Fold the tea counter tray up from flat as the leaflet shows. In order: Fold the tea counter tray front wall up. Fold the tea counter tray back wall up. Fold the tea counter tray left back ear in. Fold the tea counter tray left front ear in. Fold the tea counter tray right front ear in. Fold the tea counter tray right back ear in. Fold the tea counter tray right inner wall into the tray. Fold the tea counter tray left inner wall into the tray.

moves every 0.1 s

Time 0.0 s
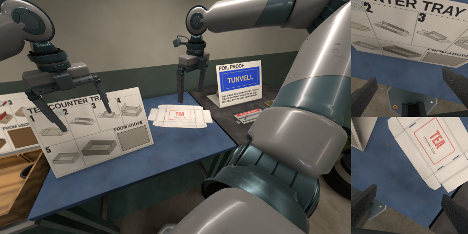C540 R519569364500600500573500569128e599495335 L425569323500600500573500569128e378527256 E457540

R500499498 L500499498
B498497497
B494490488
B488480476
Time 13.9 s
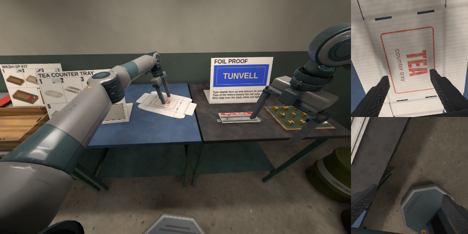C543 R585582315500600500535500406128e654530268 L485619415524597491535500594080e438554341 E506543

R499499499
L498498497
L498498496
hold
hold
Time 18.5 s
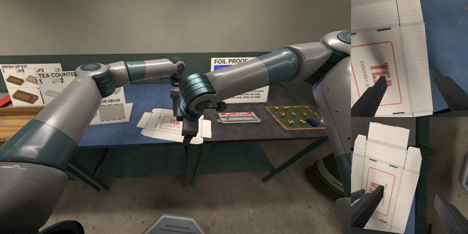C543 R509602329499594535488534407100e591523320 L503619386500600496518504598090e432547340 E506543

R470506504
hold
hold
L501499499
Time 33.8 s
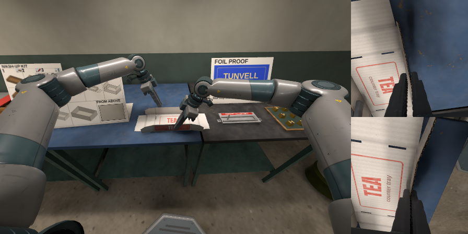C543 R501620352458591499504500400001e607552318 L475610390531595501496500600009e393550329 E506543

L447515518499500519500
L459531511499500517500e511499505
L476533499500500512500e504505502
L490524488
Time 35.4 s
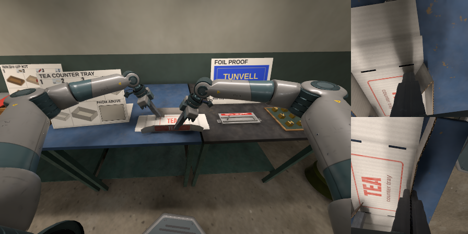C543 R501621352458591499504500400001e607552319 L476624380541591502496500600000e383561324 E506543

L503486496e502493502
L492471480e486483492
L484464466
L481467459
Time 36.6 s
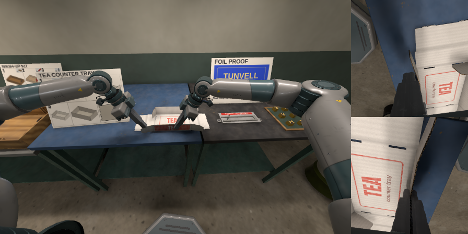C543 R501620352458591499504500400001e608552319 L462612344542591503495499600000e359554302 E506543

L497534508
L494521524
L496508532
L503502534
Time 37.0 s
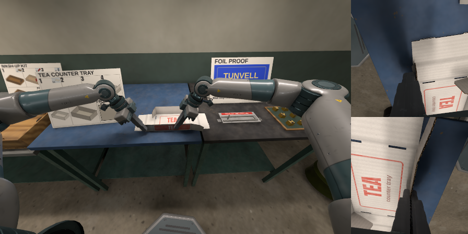C543 R501620352458591499504500400001e608551319 L460621350543591501496500600000e360557303 E506543

L517499531
L528497527
L534497518
L534497509
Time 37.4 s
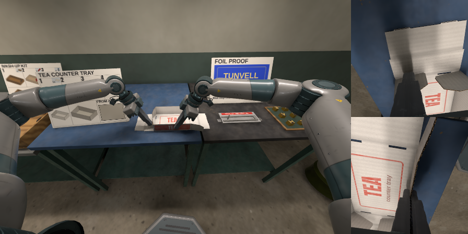C543 R501620352458591499504500400001e608551318 L467621360542591501496501600000e368558312 E506543

L532498497
L529498489e518497515
L523499484
L517496486500500500518
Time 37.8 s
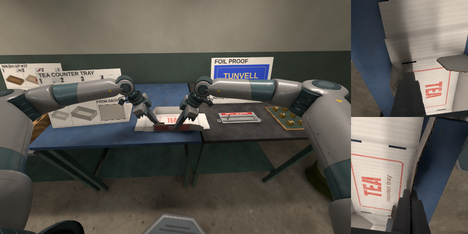C543 R501620352458591499504500400001e607551319 L477621358542591502496500600000e374557317 E506543

L511484500
L509470517500500500540
L510463532500500499528
L510466540500500499529
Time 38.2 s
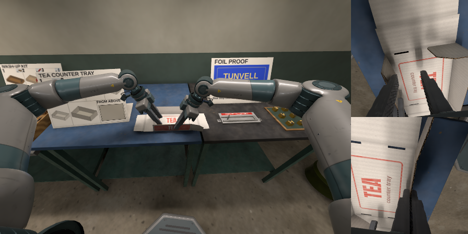C543 R501620352457590498505500400001e608552319 L481614362542591502496500600045e378554320 E506543

L506477547500500500500
L504486551
R500499499500500500500 L501495553
L500503551
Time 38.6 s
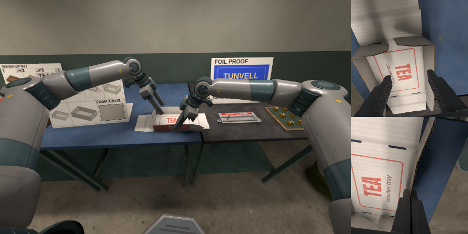C543 R501620352458591499504500400001e607552319 L482608379542591501496501600070e387552326 E506543

L499519536e520509511
L499533518
L500535500
L501528492501500500485
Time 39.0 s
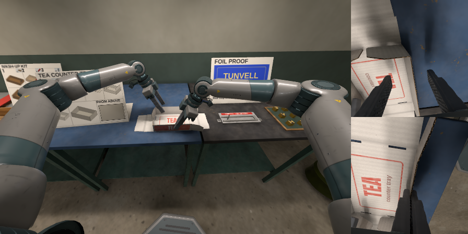C543 R501620352458591498504500400001e607552318 L482617388542591501496501600070e391556329 E506543

L502515490
L501507492501500500476
R501499499 L502501495
L501499498500500500468
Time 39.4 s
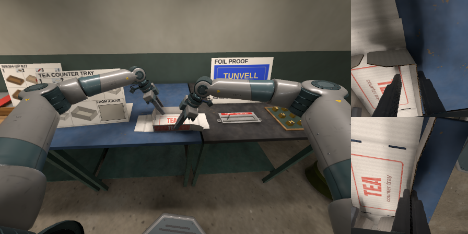C543 R501620352458591498504500400001e607552319 L482621386542591502496500600032e390558328 E506543

L501498499
L501498499
hold
hold
L501498498
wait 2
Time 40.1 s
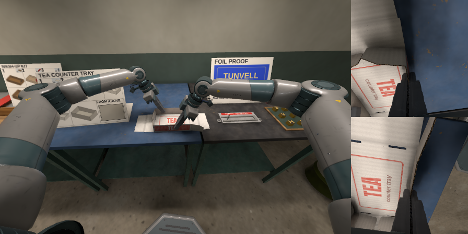C543 R501620352458591498504500400001e607552319 L483621386542591502496500600001e390558328 E506543

R501499497501500500539
R503496495501500499534
R515481494502498495500
R528467494502497491496
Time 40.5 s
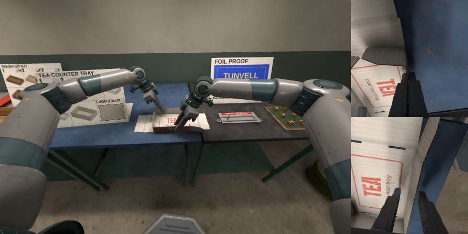C543 R502619351459591499505501400035e608550318 L483621386542591502496500600001e390558328 E506543

R537463496502495487500
R540472494502494485487
R542487489502492484500e507474493
R545499484502491484490e509480492
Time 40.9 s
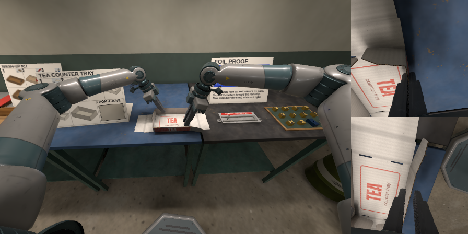C543 R516609349474597499512502401016e611539316 L483621386542591502496500600001e390558328 E506543

R545508480502490484500
R542514481502490485495
R533523487502489486500
R524529495502488487500
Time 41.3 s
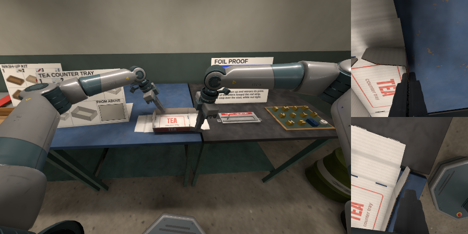C543 R530613343492600500524502403000e614535313 L483621386542591502496500600001e390558328 E506543

R512528503501487491500
R504520511500488495500
R503511522500488498500
R504504531500488500500
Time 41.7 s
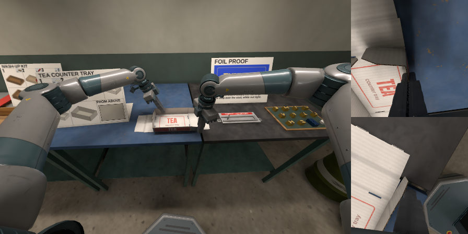C543 R533621346500600500538500408000e611539315 L483621386542591502496500600001e390558328 E506543

R501501535501488500500
R494500534501488500500e481504510
R483501530501487500500e473502513
R474501525501487500500e467503515
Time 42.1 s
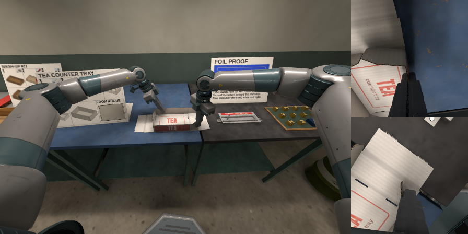C543 R531622358500600500552500414000e605540318 L483621386542591502496500600001e390558328 E506543

R466502515501487500500
R462504505501488500500
R463505494501488500500
R469505486501488500500
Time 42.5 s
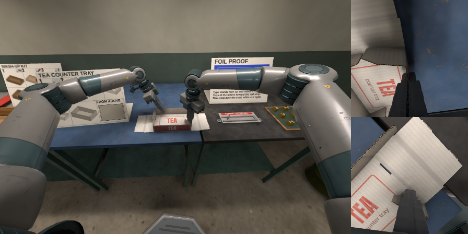C543 R519623362500600500564500423000e594542323 L483621386542591502496500600001e390558328 E506543

R478504484500487500500
R486500488500487501500
R498486502500489501500
R507471517500491501500
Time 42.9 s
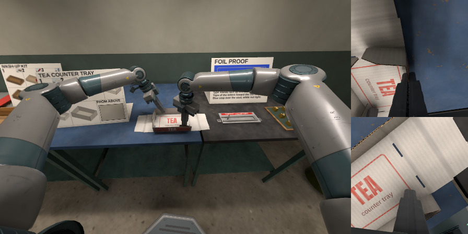C543 R513624358500600500575500434000e590542324 L483621386542591501496500600001e391558328 E506543

R515464530500491500500
R519468536500491500500
R523475541500490500500
R526480544500489500500
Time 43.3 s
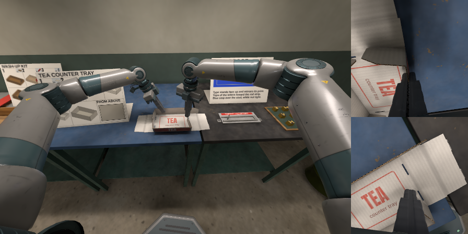C543 R519613370500600500582500443000e591538324 L483621386542591502496500600001e391558328 E506543

R526485547501488500500
R524491549501489500500
R522501550501490499500
R518512548501490499500
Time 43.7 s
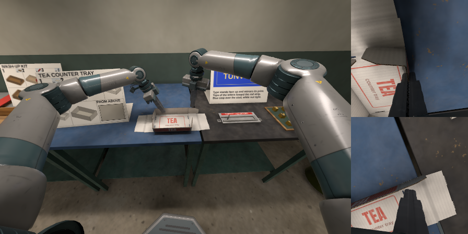C543 R527609387499600499589500454000e586539325 L483621386542591502496500600001e390558328 E506543

R512528534501489499500
R506538515501489500500
R506533490502492500500
R508519472502495500500e529504494
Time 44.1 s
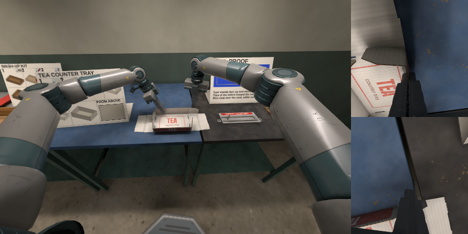C543 R530620395500600499594500466000e582547326 L483621386542591502496500600001e391558328 E506543

R507506463501495500500e532495492
R500500462500492500500e524495493
R487500466500489500500
R475500471500487500500
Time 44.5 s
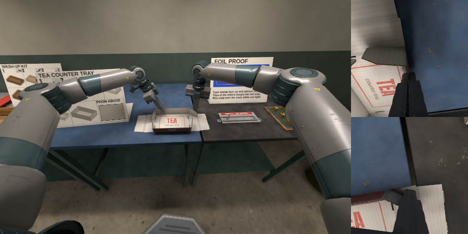C543 R530622383500600501597500474000e592545324 L483620386542591501496500600001e390558328 E506543

R467500479499487500500
R465499487499487500500
R466499498499488500500
R469499506500488500500
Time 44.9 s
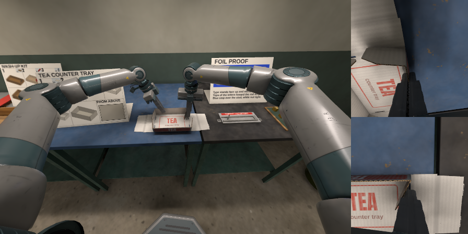C543 R519622378500600500599500489000e586545326 L483621386542591501496500600001e391558328 E506543

R475499511500487500500
R485496511500488501500
R502484501500492505500
R520470491500496509500
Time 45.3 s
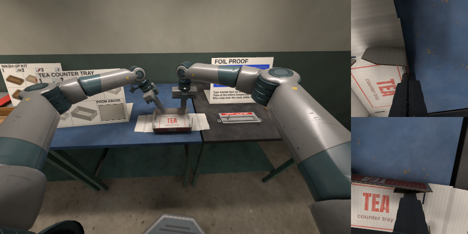C543 R513621381499600499600501503000e580546327 L483621386542591502496500600001e391558328 E506543

R537463489501499513500
R545465493500500515500
R550475500499500517500
R552485505499500518500
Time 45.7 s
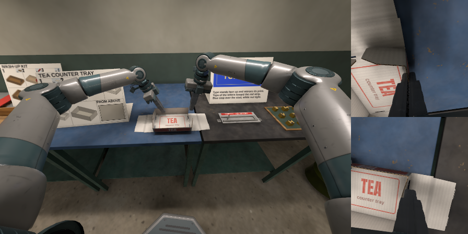C543 R526609379482598500598518504000e600544321 L483620386542591502496500600001e390558328 E506543

R553497506499500519500
R552504507499500520500
R548510506499500521500
R543514506499500521500e534533477 L500498499
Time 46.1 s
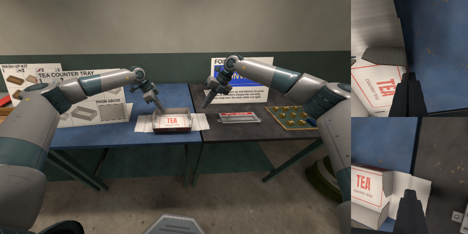C543 R544609382460592499591540504000e619553312 L483621386542591502496500600001e390558328 E506543

R536521504499500521500 L500492499
R529526502499500520500 L500483500
R516530500499500516500 L500472500
R504529499500500510500 L500464500
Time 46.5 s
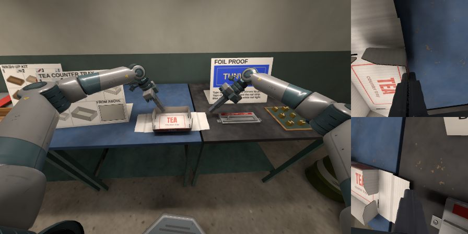C543 R554618383439579497579561503000e627566305 L482617386542591502496500600001e390556328 E506543

R496522499500500505500 L500464499
R493513499 L500471499
L499483498
L500492499
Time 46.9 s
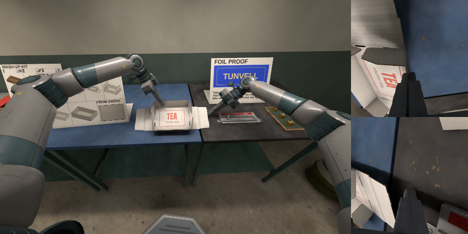C543 R553625383435576497576565504000e627571305 L483606386542591502496500600001e390552328 E506543

hold
hold
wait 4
L500498498
hold
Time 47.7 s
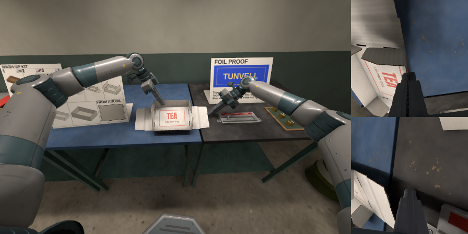C543 R553625383436577497576564503000e627571305 L483606386542591502496500600001e391551328 E506543

hold
hold
R494499499
R488500499
R480499498
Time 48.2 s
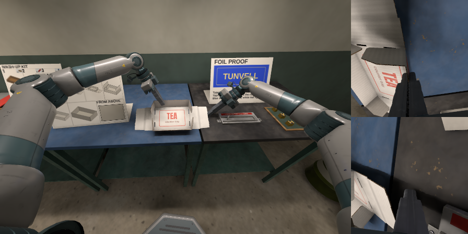C543 R551625383436576497576564503000e626571305 L483606386542591502496500600001e390551328 E506543

R478499498 L499502499
R482497498 L499514499
R490496498 L499529499
R495494499 L499538499
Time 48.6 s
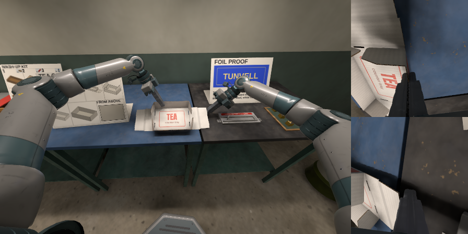C543 R546625383436577497577564503000e624571307 L482610386542591502496500600001e390553328 E506543

R494491499 L500537498
R491485499501500498500 L500526498
R487478498501500496500 L500515499
R483472496501500491500 L499506499
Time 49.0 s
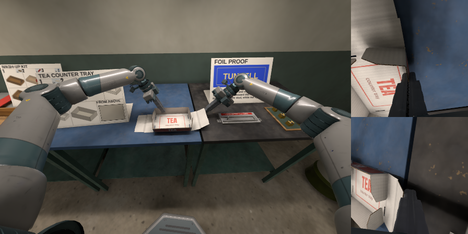C543 R543620383437578498578563504000e623568307 L482620386543590502496500600001e390559328 E506543

R480470493500500486500e483464516 L499502499
R476469490501500482500
R474471487501500479500
R470475484501500477500
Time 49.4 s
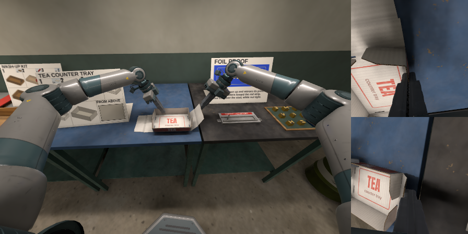C543 R535610380453588499588547504000e618554312 L482621386543590501496501600001e390559328 E506543

R468480483501500477514
R469488483501500477510
R472494485501500477524
R478500486501500478500
